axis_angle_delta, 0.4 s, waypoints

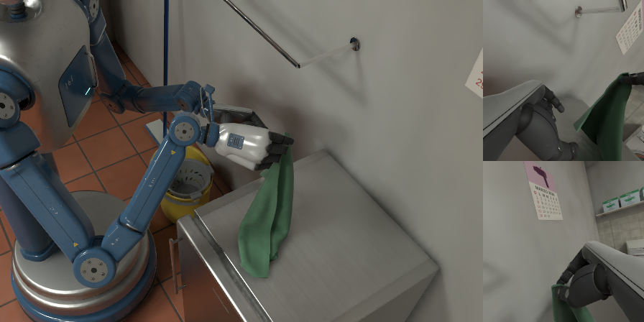R 797 -59 1156, 66 55 -51, 75 -54 38, 0, tips 21 53 177, 25 73 178, 9 64 89, -15 61 80, -31 59 72. L 687 58 965, 52 -78 -35, -85 -52 -10, 52, tips 21 -16 177, 22 -117 178, 9 -62 106, -14 -57 94, -30 -55 84. Camera 846 -1044 2176, -11 65 -75, 98 22 4

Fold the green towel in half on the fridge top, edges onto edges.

right position: 1.2 1.4 0.0; rotation: 0.11 -0.02 0.99 16.5; thumb: 0.3 3.0 -1.2; index: 0.4 -2.8 -1.3; middle: 0.0 0.0 0.0; ring: 0.0 0.0 0.0; little: 0.1 -0.1 0.1
left position: -0.4 1.2 0.0; gripper: 5.2; thumb: 0.0 0.1 0.0; index: 0.0 0.0 0.0; middle: 0.0 0.0 0.0; ring: 0.0 0.0 0.0; little: 0.0 0.0 0.0
